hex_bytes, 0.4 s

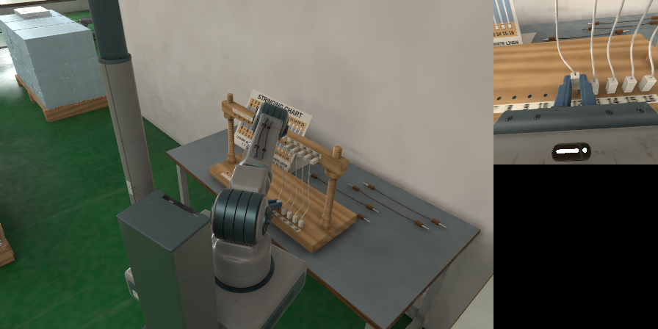R 116 890 1074, 73 33 60, 63 -1 -77, 13. Base. Camera 977, 0 55 83, 100 0 0

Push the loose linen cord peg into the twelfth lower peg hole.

7908028378037F9811FFF800800800
